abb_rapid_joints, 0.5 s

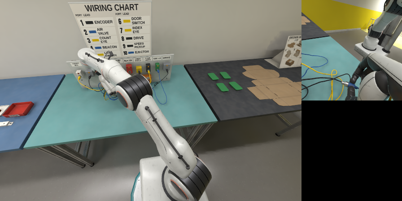R joints -35 46 54 -91 164 115, 575 236 973, 20 -32 -93, -86 -52 -1, 0, tips 24 51 155, 26 80 157, 10 64 89, -14 61 79, -31 60 72. Torso joints 439. Base. Head -8 49. Camera 20 148 1503, 65 -9 -75, -14 -99 0
MoveAbsJ [-35.4,46.3,54.0,-91.0,163.9,114.9], vmax, fine, tool0;
g_MoveTo 0.0;
Set_thumb [24.2,51.2,154.6];
Set_index [26.0,79.8,157.0];
Set_middle [9.5,64.2,89.0];
Set_ring [-14.2,61.0,79.2];
Set_little [-31.0,59.7,72.1];
Set_torso [438.7];
Set_base [0.0,0.0,0.0];
Set_head [-7.8,48.6];

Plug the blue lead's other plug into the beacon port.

MoveAbsJ [-35.4,46.6,53.3,-91.8,161.4,112.2], vmax, fine, tool0;
Set_thumb [25.0,56.9,151.7];
Set_index [26.8,72.9,154.0];
Set_middle [9.5,64.2,89.2];
Set_ring [-14.8,60.9,78.9];
Set_little [-30.4,59.7,72.3];
Set_base [-0.2,0.0,0.0];
Set_head [-7.6,48.6];
